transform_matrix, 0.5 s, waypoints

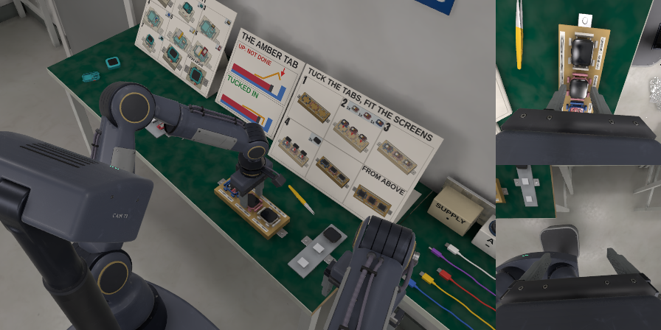R 301 -255 284, 0 0 -100, 0 -100 0, 110. L 497 159 46, 0 0 -100, -100 7 0, 46. Camera -81 -337 1085, 48 43 -76, 66 -75 0
right matrix: 1.000 0.000 -0.002 0.301 0.000 -1.000 -0.001 -0.255 -0.002 0.001 -1.000 0.284; gripper: 0.110
left matrix: -0.074 -0.997 -0.003 0.497 -0.997 0.074 0.000 0.159 0.000 0.003 -1.000 0.046; gripper: 0.046

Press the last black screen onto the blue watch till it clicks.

right matrix: 1.000 0.000 -0.001 0.301 0.000 -1.000 -0.001 -0.256 -0.001 0.001 -1.000 0.283
left matrix: -0.074 -0.997 -0.003 0.553 -0.997 0.074 0.001 -0.030 -0.001 0.003 -1.000 0.056
